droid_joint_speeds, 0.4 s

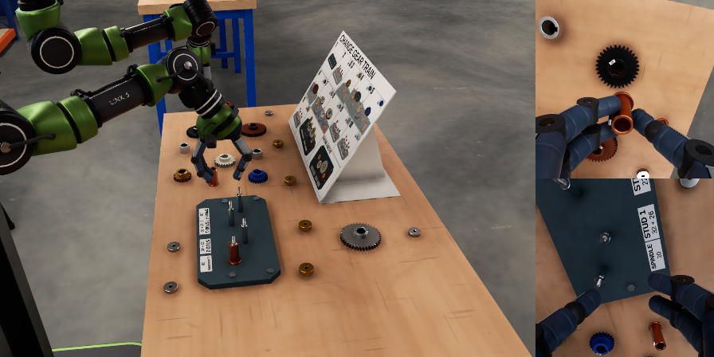R joints -38 1 96 -30 -70 -130, 459 5 114, 0 -1 -100, -99 15 0, 41, tips 0 -29 145, 12 29 146, -12 29 147. L joints 22 -2 100 -38 -87 -108, 417 434 121, 0 0 -100, -11 99 0, 6, tips 0 13 146, 12 -12 146, -12 -9 146. Torso joints 845. Base. Camera 469 -949 698, 7 84 -53, 99 -10 -2

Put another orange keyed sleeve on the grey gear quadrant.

[-0.27, 0.19, -0.34, 0.08, 0.24, -0.11, 0.67, 0.000, 0.000, 0.000, 0.000, 0.000, 0.000, 0.000, 0.000, 0.000, 0.00, 0.00, 0.00, 0.00, 0.00, 0.00, 1.00, 0.000, 0.000, 0.000, 0.000, 0.000, 0.000, 0.000, 0.000, 0.000, 0.000, 0.000, 0.000, 0.000]
